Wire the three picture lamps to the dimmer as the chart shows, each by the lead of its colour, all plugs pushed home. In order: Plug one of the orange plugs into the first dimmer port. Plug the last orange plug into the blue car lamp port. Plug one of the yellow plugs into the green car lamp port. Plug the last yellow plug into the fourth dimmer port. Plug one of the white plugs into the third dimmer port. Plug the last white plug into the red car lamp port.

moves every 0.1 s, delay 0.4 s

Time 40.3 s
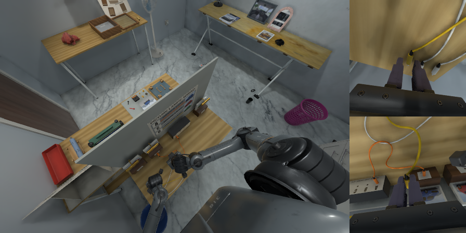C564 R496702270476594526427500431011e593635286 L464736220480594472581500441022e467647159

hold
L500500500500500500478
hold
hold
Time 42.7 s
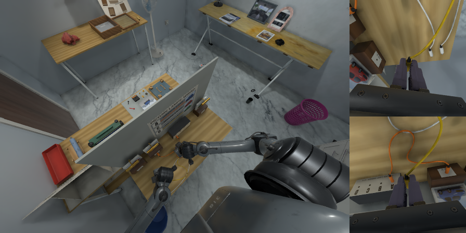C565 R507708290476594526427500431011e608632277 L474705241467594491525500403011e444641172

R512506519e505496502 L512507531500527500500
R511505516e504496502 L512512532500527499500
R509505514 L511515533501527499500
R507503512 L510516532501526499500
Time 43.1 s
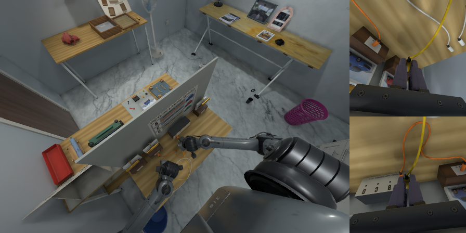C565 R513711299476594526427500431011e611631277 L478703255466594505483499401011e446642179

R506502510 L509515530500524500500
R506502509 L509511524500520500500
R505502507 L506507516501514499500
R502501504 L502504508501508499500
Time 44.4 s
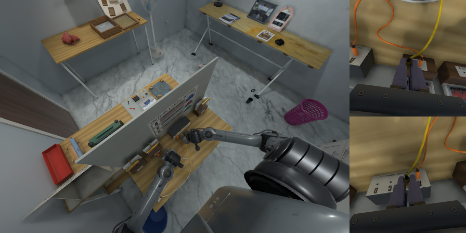C565 R519714309476594526427500431011e614628278 L486714277477594525427500431011e455643187

B503445500
B503441500
B503439501
B503440501
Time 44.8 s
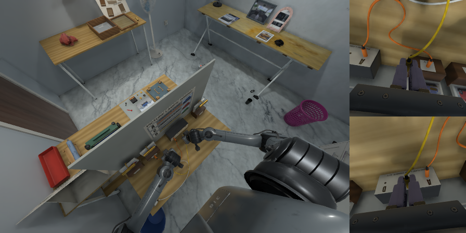C565 R519714308476594526427500431011e615628280 L486714277477594525427500431011e457643189

B502444500
B502451500
B502460500
B501471500
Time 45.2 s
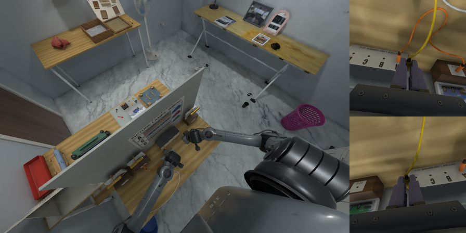C564 R519714309476594526427500431011e616628280 L486714277477594525427500431011e457643189

B500484500
hold
hold
hold
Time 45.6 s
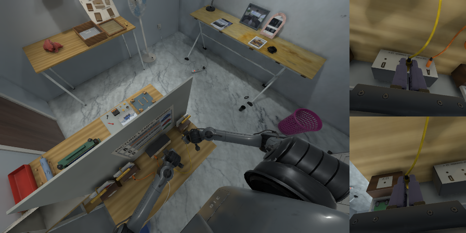C564 R519714309476594526427500431011e614628279 L486714278477594525427500431011e455643188

hold
hold
hold
R505509509 L503509507
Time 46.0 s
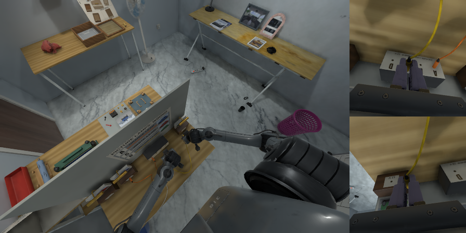C565 R519714308476594525427500431011e613628278 L486714277477594525427500431011e454643187

R510517517 L506517514
R513517521 L507520517
R513516520 L506520516
R512517520 L506520514
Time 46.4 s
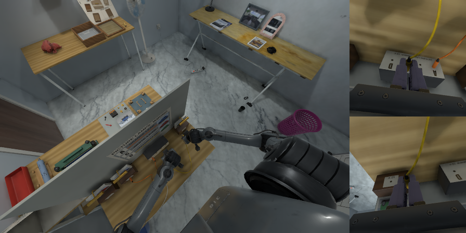C565 R519714309476594525427500431011e613628278 L486714278477594525427500431011e456643188

R511517520 L506518513
R505516515 L502515512
R499513510 L498511509
R495507506499500500500 L496505507
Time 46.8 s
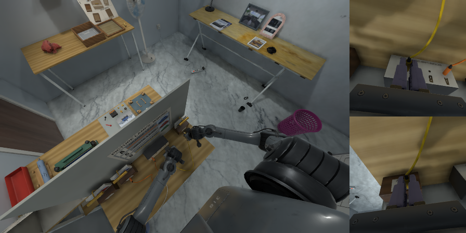C565 R525723318476594525427500431011e612628280 L489723285477594525427500431011e463642196

R495501505 L497501506
R496499506 L497499506
R496499505 L496500504
R495499506 L495499504
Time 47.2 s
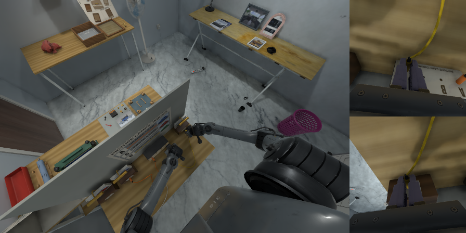C564 R526729324476594525427500431011e609630281 L489729289477594525427500431011e467640202

R494499508 L494498506
R493499509 L492498508500500501500
R492498511 L490497510
R490497513 L490497512
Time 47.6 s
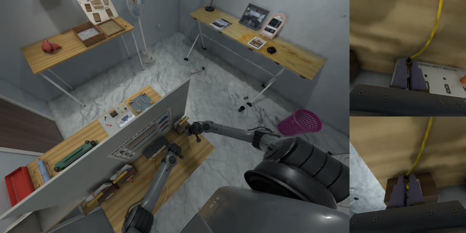C565 R524729326476594524428499431011e607631282 L488729292477594525427500431011e467640203

R489496514 L490497513
R490497513 L490497512
L492497510
hold
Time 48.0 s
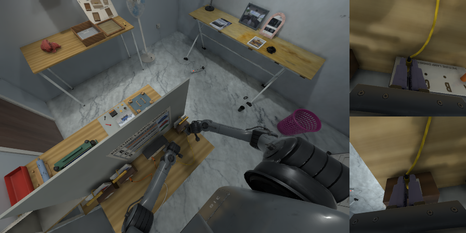C565 R523729327477595523428499431011e604631283 L487729293477595523427499432011e467639205

hold
R497498506 L497498505
R501499501 L501499500
R502499500 L502499499
R502499500
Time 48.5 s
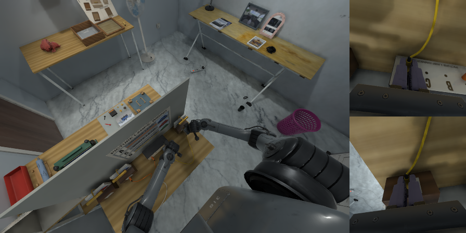C565 R523729327478595523428500431011e604631284 L486729293478595523427499432011e467639205

hold
hold
R501499501501501500515 L501500501500500500515
R500499502501501500511 L500500502500500500511
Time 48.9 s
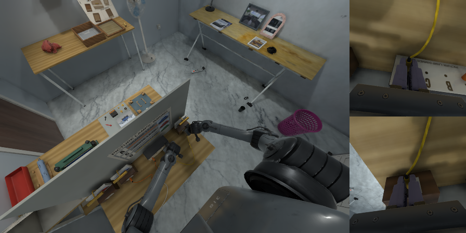C565 R523729327476594524427499431011e606631282 L486729293476594525427500432011e467640204

hold
hold
R501500501500500500500
R502498499 L501498499
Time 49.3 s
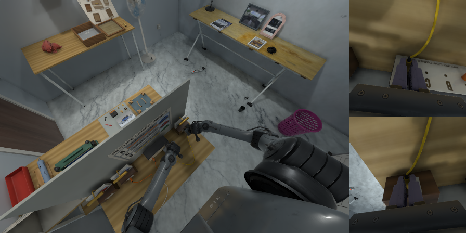C565 R523729327476594525427500432011e606631282 L486729293476594524427499432011e467639204

R503488495 L503488494
R503478490500499499500 L505477488
R498476479500494499500 L503476478500497500500
R490480469500488500500e512491503 L498479466500494500500
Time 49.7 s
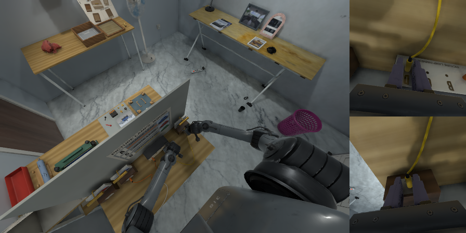C564 R523729327476594525427500432022e607631282 L486729293476594525427500432022e467639204

R481488457500482500500 L493483452500492500500
R475494450500478500500 L487487443500491500500
R474495445499477500500 L482491439499490500500
R476494446499477500500 L477495442499489500500
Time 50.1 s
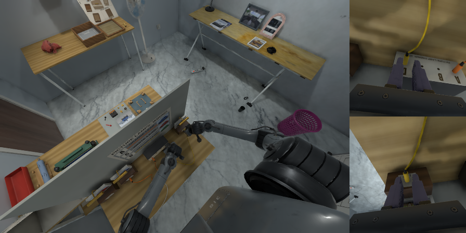C564 R523720321475594524432500427022e612627282 L488720286476594524429500429022e460642193

R476495447500477500500 L470498448500489500500
R474496446500477500500 L462501452500489501500
R473496444500476501500 L457504455499489501500
R474495445500476500500 L455506458499489500500e482486456
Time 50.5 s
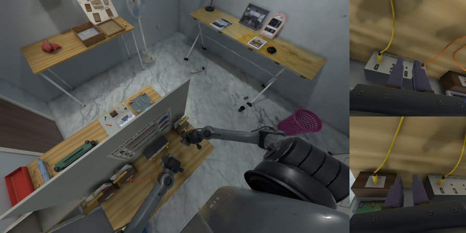C565 R513716298469594514459500409022e611629282 L482714262473594521440500420022e446642174

R476495444499477500500 L455506459500490500500e486484454
R475495444499477500500 L454505458500490500500e493484453
R476495444500477500500 L456505457500490500500
R475495445500477500500 L456506457500490500500
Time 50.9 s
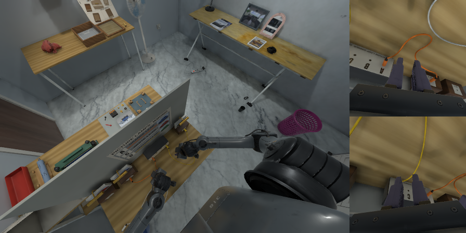C564 R502714273466594502495500400022e603634280 L465714240470594515454500411022e436637155

R475496446500476500500 L456506459500489500500
R475499446500476500500 L456506460500489501500
R472505447500476500500 L455506461500490501500e507484470
R468509450499476500500 L454507460500490500500e506485474
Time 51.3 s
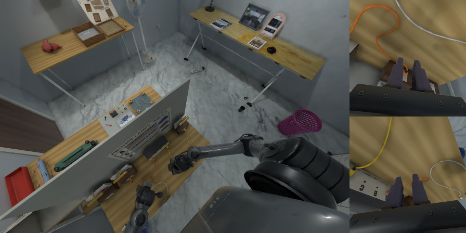C565 R491712248467594490531500405022e590640275 L445717221468594511469500405022e436630134

R467513458499478500500 L457506462500491500500
R469515467500481500500 L463504467500492500500
R477513479500486500500 L473504474500494500500
R485508487500491500500 L483503482500496500500
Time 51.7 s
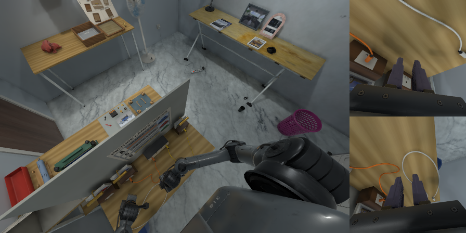C565 R479713224473594478564500423022e570646268 L425720203466594505485500401022e440623120

R495504494 L493502492
R499501498 L499500498500499500500
hold
hold
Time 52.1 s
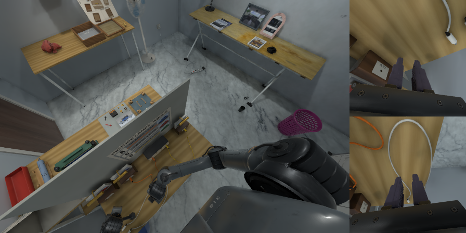C565 R467719211480594472581500442022e552645263 L411722189466594502495500400022e441619115

B500501500
B500508500
B499519500
L497499498 B499532499
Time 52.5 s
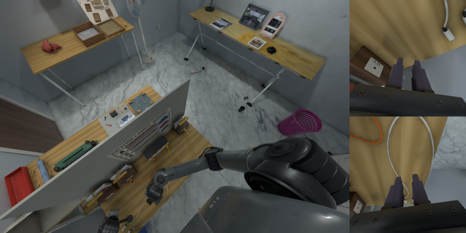C564 R467719210480594472582500443022e552645263 L410722188466594501497500400022e441619114

B499544499
B498553499
B498558499
B498560499
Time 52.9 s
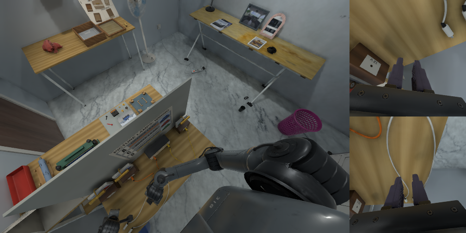C564 R467719210480594472582500443022e552645263 L410722188466594501497500400022e441619114

B498559499
B498554499
B499546500
B499537500
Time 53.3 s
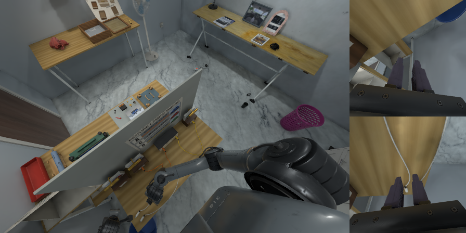C565 R467719210480594472582500443022e552645263 L409722188466594501497500400022e441619114

B499525500
B500512500
hold
hold
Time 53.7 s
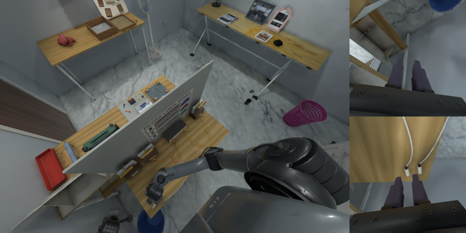C565 R466719210480594472582500443022e552645263 L409722188466594501497500400022e441619114

hold
hold
hold
hold
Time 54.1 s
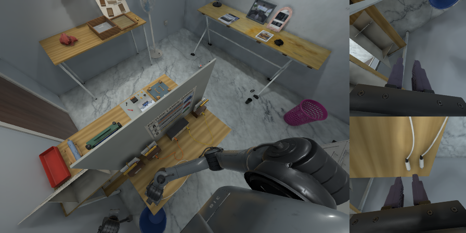C564 R467719210480594472582500443022e552645263 L410722188466594501497500400022e441619114

R499511496
R497523493500499500500
R496527491
R495526491500499500500
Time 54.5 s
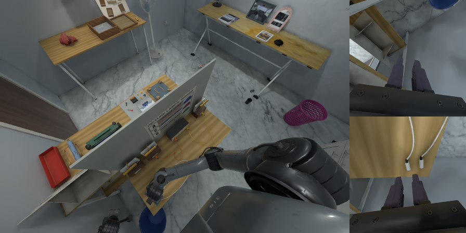C564 R467719210480594472582500443022e552645263 L410722188466594501497500400022e441619114

R497524494
R498519497
R499515500
R500513501
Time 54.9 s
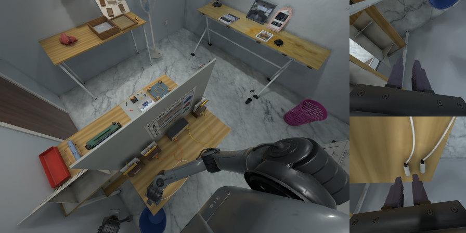C564 R465730206481594471583500444022e546644260 L409722188466594501497500400022e441619114

R500508500
hold
hold
hold
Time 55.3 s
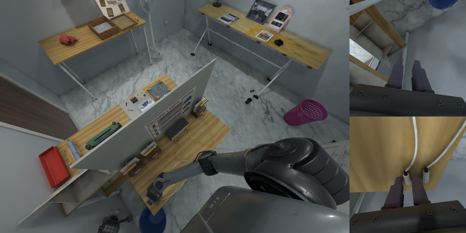C564 R464738206481594471583500445022e543643258 L409722188466594501497500400022e441619114

R500500500500500500478
hold
hold
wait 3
R500498500 L501500500
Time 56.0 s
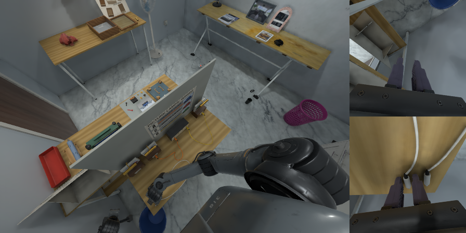C564 R464739206481594471583500445021e543643258 L410722188466594501497500400022e441619114

R499485500 L508499500500497500500
R499470502 L516497500500494500500
R504464508500504500500 L521497500500492500500
R508464515500510500500 L524496500500490500500
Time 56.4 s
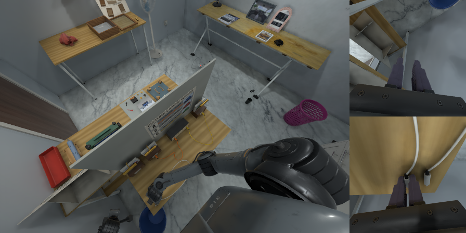C565 R464738206481594472583500445011e543643258 L410722188466594501497500400022e441619114

R511470522500517499500 L530496500500488500500
R511479526500524499500 L533496499500487500500
R512485531500527500500 L534495499500486500500
R514488534500527500500 L535494501500486500500
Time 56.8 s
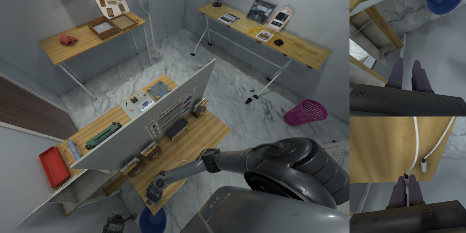C564 R465723209478594473579501438011e552645262 L418720188466594497509500400022e445620113

R515489535500527500500 L535494502500486500500
R516488534500527500500 L533494501499486500500
R516488534500527500500 L533494502499486500500
R515489535501527500500 L534495503500486500500
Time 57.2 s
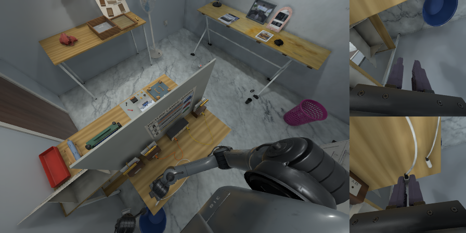C565 R471715223470594483549500413011e567646265 L434718188468594491530501405022e446622115

R515490536501527500500 L532499504500485500500
R516490535500527500500 L531504507499485500500
R517490535500527500500 L532509511499485500500
R516489536501527500500 L530512514500485500500
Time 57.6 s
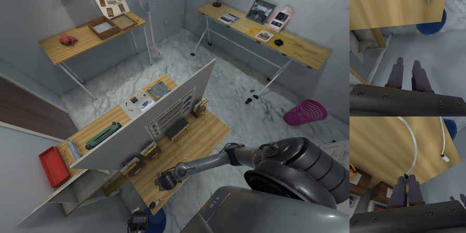C564 R478710238466594497510500400011e580644269 L449715189471594484550500413022e440625122

R515489535501527500500 L525513514500486500500
R516489534500526500500 L521514513500487500500
R515488531500524500500 L517513511500490500500
R514489526501522500500 L514511510500493500500
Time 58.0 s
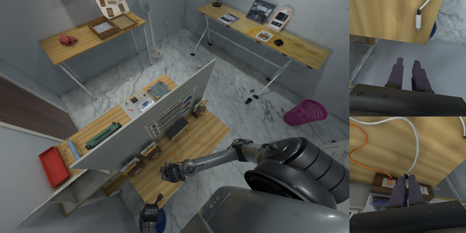C564 R485705254467594511468500405011e589641274 L463719194475594477569500428022e444633132

R510493520501517500500 L509508508500494500500
R506496514500511500500 L506506506500496500500
R503498506 L504503502500498500500
hold
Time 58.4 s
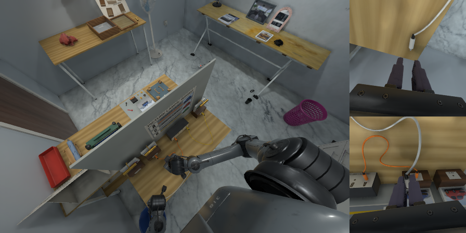C565 R491700268474594522435500424011e592638279 L471724199479594473580500440022e452639139

hold
hold
L500511500500501499500
R500500500 L500522500
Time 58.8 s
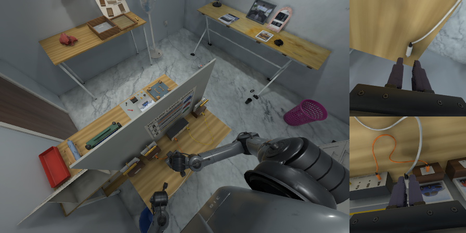C565 R493699271476594525428500431011e593638280 L473726201480594472582500443022e454640141

L500522500
L499517501501501500500
L500514500
L502512498500500500500
